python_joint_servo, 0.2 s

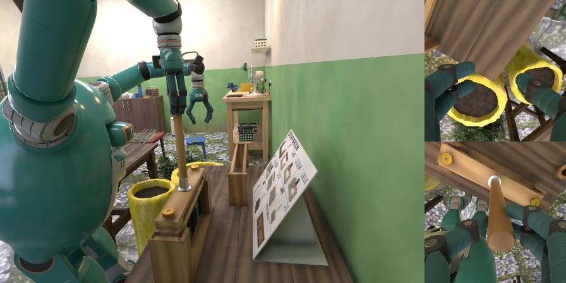R joints 152 74 -102 121 132 -87 151, 330 -156 414, 0 -3 -100, 14 -99 2, 15, tips 0 -14 145, 12 19 146, -12 17 146. L joints 107 84 -82 105 -74 88 -127, 464 304 283, 0 -1 -100, -99 -16 0, 45, tips 0 32 145, 12 -30 147, -12 -31 147. Torso joints 456. Base. Camera 290 -819 504, 19 94 -28, 98 -21 -6
right.servo_j([2.657, 1.287, -1.788, 2.105, 2.306, -1.512, 2.641])
right.gripper.move(0.015)
right.move_thumb(0.000, -0.014, 0.145)
right.move_index(0.012, 0.019, 0.146)
right.move_middle(-0.012, 0.017, 0.146)
left.servo_j([1.871, 1.458, -1.437, 1.826, -1.291, 1.533, -2.211])
left.gripper.move(0.045)
left.move_thumb(0.000, 0.032, 0.145)
left.move_index(0.012, -0.030, 0.147)
left.move_middle(-0.012, -0.031, 0.147)
torso.move(0.456)
base.move(0.000, 0.000, 0.000)

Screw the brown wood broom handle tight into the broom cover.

right.servo_j([2.656, 1.288, -1.788, 2.108, 2.305, -1.510, 2.636])
right.gripper.move(0.019)
right.move_thumb(0.000, -0.017, 0.145)
right.move_index(0.012, 0.022, 0.146)
right.move_middle(-0.012, 0.020, 0.146)
left.move_index(0.012, -0.031, 0.147)
